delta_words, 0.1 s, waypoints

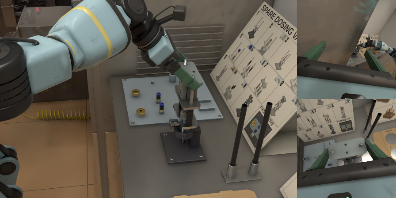R 99 418 726, 69 72 10, 14 0 -99, 100. L -338 99 1235, 90 14 -40, -40 -7 -92, 110. Base. Camera 646, 1 56 83, 100 -2 0

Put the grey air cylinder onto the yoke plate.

R left 1 down 2 tipaway 0 close 10 L right 0 B500500500
